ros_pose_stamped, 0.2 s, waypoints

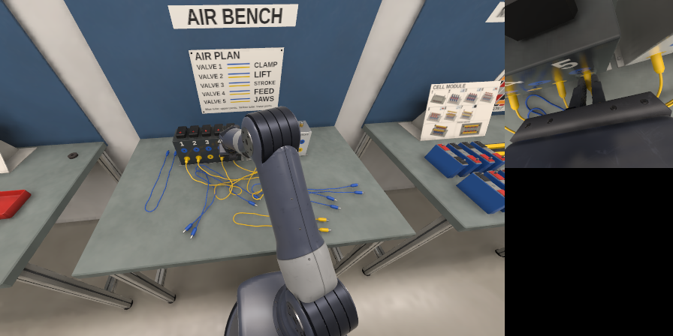R 681 163 56, 50 0 -87, 0 -100 -1, 13. Base. Camera 22 145 657, 69 -8 -72, -11 -99 0
pose: {position: {x: 0.6815, y: 0.1625, z: 0.0564}, orientation: {x: -0.966, y: 0.002, z: -0.258, w: 0.003}}
gripper: {position: 0.0125}
base: {forward: 0.0000, left: 0.0000, turn_left: 0.000}

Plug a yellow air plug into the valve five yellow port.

pose: {position: {x: 0.6811, y: 0.1631, z: 0.0565}, orientation: {x: -0.966, y: 0.001, z: -0.258, w: 0.003}}
gripper: {position: 0.0255}
base: {forward: -0.0002, left: -0.0005, turn_left: 0.000}
